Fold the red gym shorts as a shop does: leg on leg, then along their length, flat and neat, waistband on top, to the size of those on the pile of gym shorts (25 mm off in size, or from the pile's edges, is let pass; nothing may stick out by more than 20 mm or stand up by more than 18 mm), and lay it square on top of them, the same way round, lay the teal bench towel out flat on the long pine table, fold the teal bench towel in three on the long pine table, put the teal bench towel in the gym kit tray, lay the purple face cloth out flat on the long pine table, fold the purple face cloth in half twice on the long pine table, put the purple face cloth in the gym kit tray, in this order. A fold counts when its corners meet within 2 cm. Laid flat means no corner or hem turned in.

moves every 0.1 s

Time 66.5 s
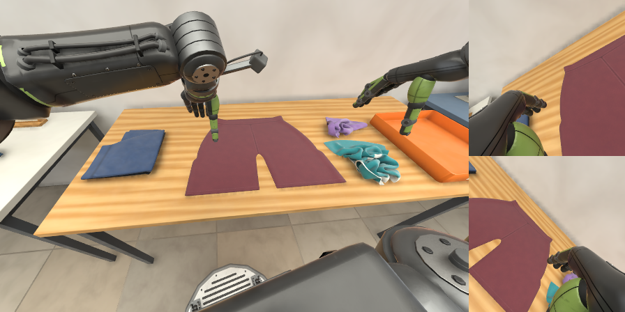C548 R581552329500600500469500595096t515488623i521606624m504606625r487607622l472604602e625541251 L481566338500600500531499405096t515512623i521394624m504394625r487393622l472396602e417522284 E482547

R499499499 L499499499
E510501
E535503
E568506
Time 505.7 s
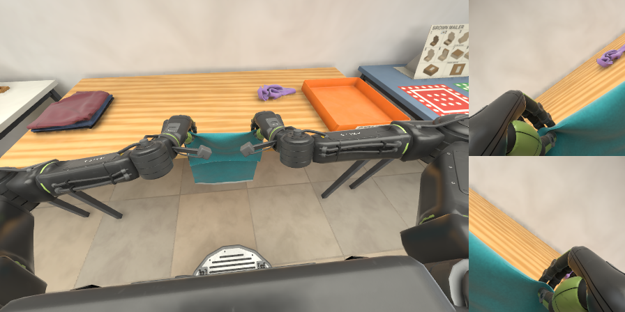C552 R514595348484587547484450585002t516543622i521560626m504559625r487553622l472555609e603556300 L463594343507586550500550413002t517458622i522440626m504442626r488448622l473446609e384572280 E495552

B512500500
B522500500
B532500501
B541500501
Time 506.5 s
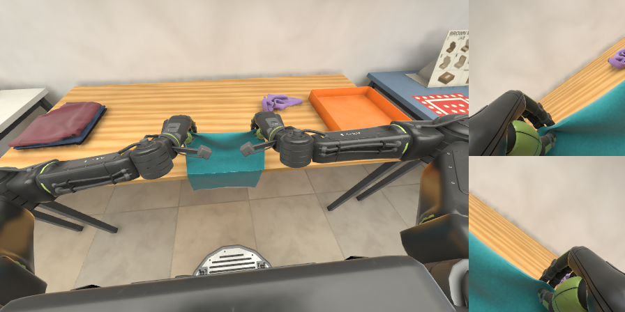C552 R514595348484587547484450585002t516543622i521560626m504559625r487553622l472555609e603556300 L463595343507586550500550413002t517458622i522440626m504442626r488448622l473446609e384572280 E495552

B557500501
B556500501
B552500500
B547500500
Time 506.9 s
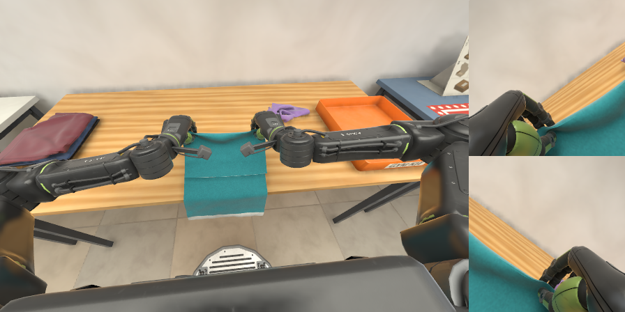C552 R514595348484587547484450585002t516543622i521560626m504559625r487553622l472555609e603555299 L463595343507587550500550413002t517458622i522440626m504442626r488448622l473446609e384572279 E495552

B540500500
B531500501
B521500501
B511500500
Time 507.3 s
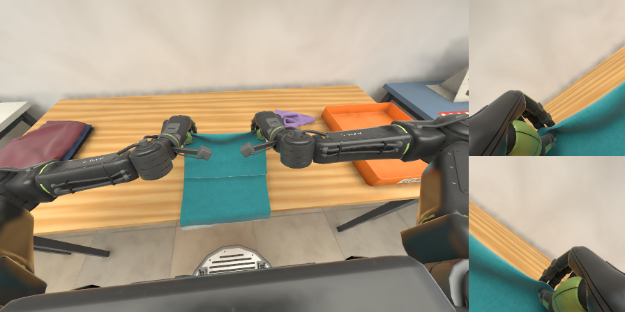C553 R514595347484587547484450585002t516543622i521560626m504559625r487553622l472555609e603555298 L463595342507587550500550413002t517458622i522440626m504442626r488448622l473446609e384572278 E495552

hold
hold
hold
hold
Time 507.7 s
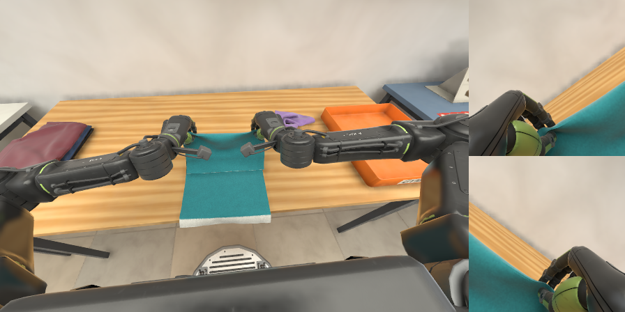C552 R514594348484586548484450585002t516543622i521560626m504559625r487553622l472555609e603555300 L463594343507586550500550414002t517458622i522440626m504442626r488448622l473446609e384572280 E495552

hold
R500499500
hold
hold
